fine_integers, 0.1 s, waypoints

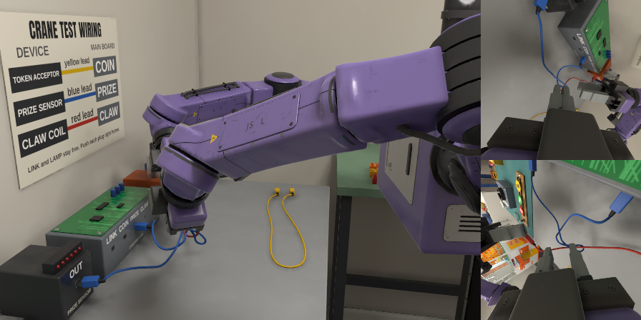R 545 46 113, -27 66 -70, 30 -63 -71, 32. L 530 173 129, 28 -65 -71, 28 -65 70, 4. Base. Camera 378 843 433, 6 -96 -28, -100 -7 0
54527,4621,11323,-22997,-4940,1758,3237,53026,17265,12879,23207,4809,1968,403,0,0,0

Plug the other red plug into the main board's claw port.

54430,4806,12740,-22466,-5585,493,3237,53050,17198,12828,23269,4872,1963,4,51,-1,-1
